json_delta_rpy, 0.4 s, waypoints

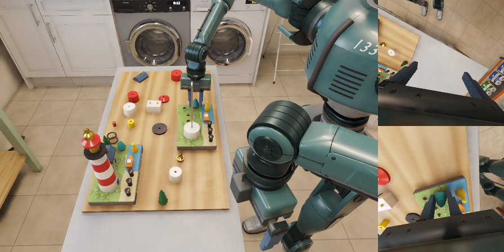R 354 -327 911, 4 13 -99, -94 34 0, 28. L 420 240 1149, 0 0 -100, 0 100 0, 110. Base. Camera 582 422 1595, -18 -67 -72, -96 27 -1

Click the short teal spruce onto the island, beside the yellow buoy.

{"right": {"position": {"x": -0.5, "y": -0.8, "z": -6.9}, "grip": 0.00}, "left": {"position": {"x": 0.0, "y": -0.1, "z": -0.1}}, "base": {"forward": -0.1, "left": -0.1, "turn_left": 0.0}}
